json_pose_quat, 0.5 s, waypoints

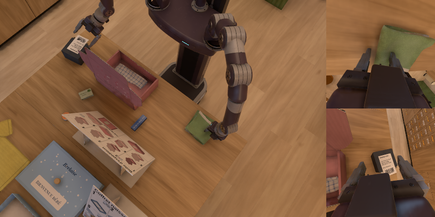R 441 -387 199, 63 -32 -71, 2 -90 43, 94. L 372 448 21, 0 -21 -98, 0 -98 21, 55. Base. Camera 864 449 1355, -31 -20 -93, -63 78 4
{"right": {"position": [0.441, -0.387, 0.199], "rotation": [0.203, 0.920, 0.081, 0.325], "gripper": 0.094}, "left": {"position": [0.372, 0.448, 0.021], "rotation": [0.104, 0.995, 0.000, -0.001], "gripper": 0.055}, "base": [0.000, 0.000, 0.000]}

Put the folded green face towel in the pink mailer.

{"right": {"position": [0.440, -0.387, 0.200]}, "left": {"position": [0.371, 0.442, 0.021], "rotation": [0.117, 0.993, 0.002, -0.002], "gripper": 0.036}}
